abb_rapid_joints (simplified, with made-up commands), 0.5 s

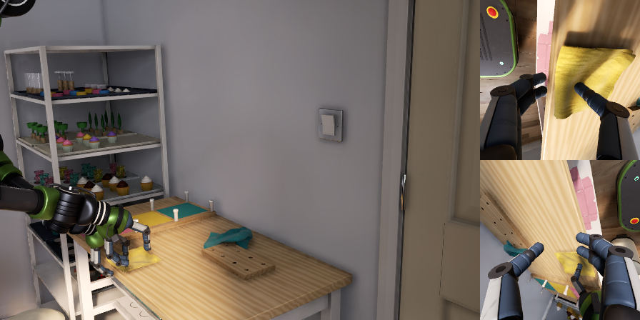R joints -20 -37 106 -81 -26 -74, 346 -188 882, 47 9 -88, -85 32 -43, 50, tips 0 -34 145, 12 33 146, -12 33 146. L joints -61 -8 72 -70 -56 -78, 356 -18 786, 34 1 -94, 94 4 34, 42, tips 0 31 146, 12 -29 147, -12 -27 147. Torso joints 788. Base. Camera -134 -1303 1383, 59 78 -21, 80 -60 -3
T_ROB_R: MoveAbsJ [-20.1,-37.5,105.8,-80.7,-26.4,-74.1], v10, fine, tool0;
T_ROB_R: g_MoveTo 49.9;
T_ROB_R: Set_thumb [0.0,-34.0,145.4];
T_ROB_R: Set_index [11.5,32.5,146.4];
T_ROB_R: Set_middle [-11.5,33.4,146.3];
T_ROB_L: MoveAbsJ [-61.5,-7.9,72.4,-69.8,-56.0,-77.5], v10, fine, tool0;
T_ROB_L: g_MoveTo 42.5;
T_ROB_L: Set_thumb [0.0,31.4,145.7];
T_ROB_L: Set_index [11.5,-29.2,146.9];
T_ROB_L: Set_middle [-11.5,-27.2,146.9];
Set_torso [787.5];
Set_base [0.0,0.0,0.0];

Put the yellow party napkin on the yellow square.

T_ROB_R: g_MoveTo 50.3;
T_ROB_R: Set_thumb [0.0,-34.3,145.9];
T_ROB_R: Set_index [11.5,32.8,146.5];
T_ROB_R: Set_middle [-11.5,33.5,146.2];
T_ROB_L: MoveAbsJ [-64.7,-7.6,69.8,-75.1,-59.2,-71.5], v50, fine, tool0;
T_ROB_L: g_MoveTo 31.1;
T_ROB_L: Set_thumb [0.0,25.5,145.6];
T_ROB_L: Set_index [11.5,-23.5,146.7];
T_ROB_L: Set_middle [-11.5,-23.7,146.9];
